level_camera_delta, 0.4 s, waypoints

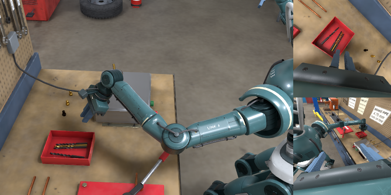R 422 506 1234, -46 46 -76, -89 -28 36, 110. L -209 837 860, -53 85 -6, -37 -17 92, 16. Camera 980, 2 65 76, 100 -3 0

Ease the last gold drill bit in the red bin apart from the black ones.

R500500500 L487579472476536518500
